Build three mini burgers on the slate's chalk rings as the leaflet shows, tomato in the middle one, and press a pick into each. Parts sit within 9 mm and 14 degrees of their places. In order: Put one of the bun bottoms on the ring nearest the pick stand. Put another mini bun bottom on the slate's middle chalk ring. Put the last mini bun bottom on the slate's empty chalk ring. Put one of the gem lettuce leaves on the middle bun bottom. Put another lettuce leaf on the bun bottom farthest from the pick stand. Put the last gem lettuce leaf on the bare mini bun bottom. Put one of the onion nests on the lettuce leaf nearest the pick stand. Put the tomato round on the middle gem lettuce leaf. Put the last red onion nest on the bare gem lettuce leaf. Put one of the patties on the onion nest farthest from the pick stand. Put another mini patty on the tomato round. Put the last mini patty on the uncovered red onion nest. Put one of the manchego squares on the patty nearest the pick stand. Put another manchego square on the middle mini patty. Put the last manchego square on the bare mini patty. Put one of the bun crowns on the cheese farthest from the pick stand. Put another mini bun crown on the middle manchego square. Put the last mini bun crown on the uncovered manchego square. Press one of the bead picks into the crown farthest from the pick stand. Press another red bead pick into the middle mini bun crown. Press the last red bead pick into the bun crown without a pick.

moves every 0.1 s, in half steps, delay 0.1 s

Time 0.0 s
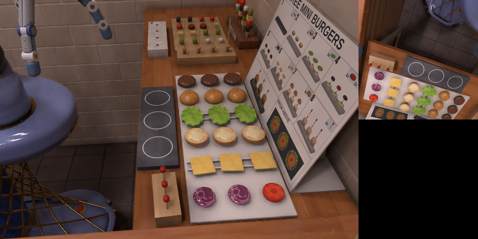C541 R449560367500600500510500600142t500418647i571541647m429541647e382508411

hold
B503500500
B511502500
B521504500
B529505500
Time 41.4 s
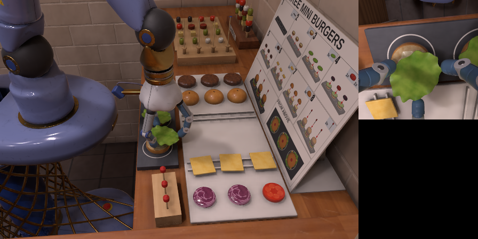C541 R487626383500600500549500587064t500461647i534520647m465520647e429511406

R495518497i498497500m503499499
R499504499500498500500
hold
R500500500
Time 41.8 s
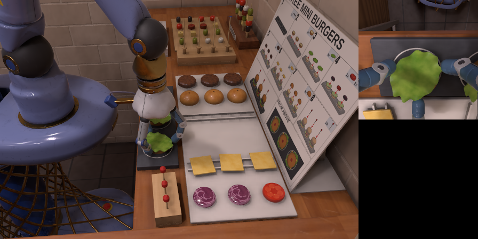C541 R485630382500600500544500590064t500461647i535520647m466520646e430511405

Rt500502500i498498500m501499500
Rt500501500i499500500
R500500500t500499500i501500500m499500500
Rt500499500i501501500m499501500
R500498500t500498500i502501500m498501500
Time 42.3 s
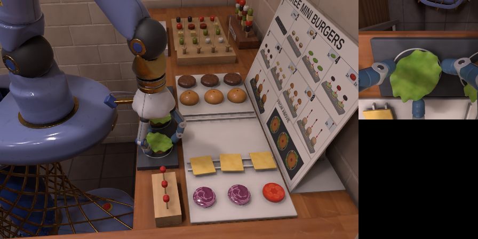C541 R485630382500600500544500590065t500460647i536520647m466520646e430511405

R501484499500498500500t500497500i502501500m497502500
R504468496500494500500t500496500i503502500
R516464488500486500500i502501500
R527468479500480500500
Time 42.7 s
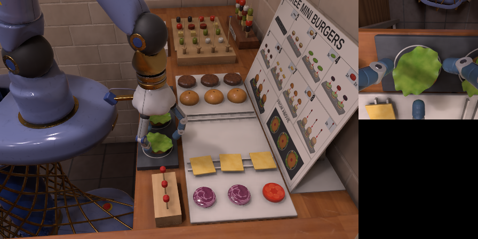C541 R486625381501600500541500591071t500456647i538522647m463522646e428510406

R521482484501486501500m499500500
hold
R500500500
hold
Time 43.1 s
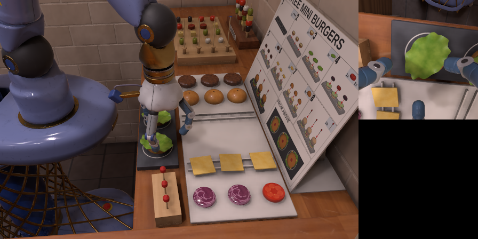C541 R489622378500600500533500594073t500455647i539522647m462522646e429511405

hold
Rt500495501i505503501m495503502
Rt500486502i515509502m484509503
Rt500471501i523514501m477513501
Rt500470499i524514499m473515498
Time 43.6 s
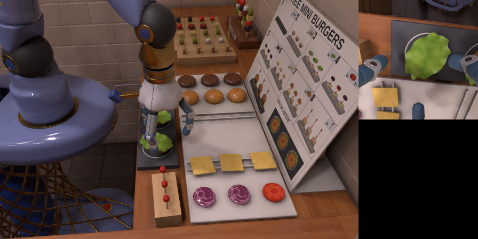C541 R489622378500600500533500594094t500446649i548527649m452528649e429511405

Rt500481498i519511497m481511497
Rt500490498
Rt500494499
Rt500496499
